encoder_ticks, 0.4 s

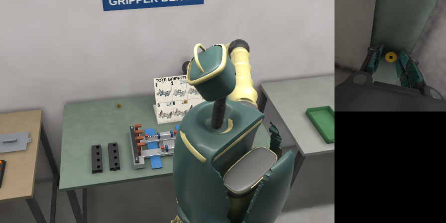R joints 99 53 33 71 118 47 -53, 766 -636 21, 0 -1 -100, 84 -55 0, 44. Torso joints 835. Base. Camera -454 759 1568, 52 -51 -68, -69 -72 2
3179,2649,2424,2850,3385,2586,1445,44,835,0,0,2048

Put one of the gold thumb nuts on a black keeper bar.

3178,2650,2425,2850,3385,2586,1444,13,835,0,0,2048
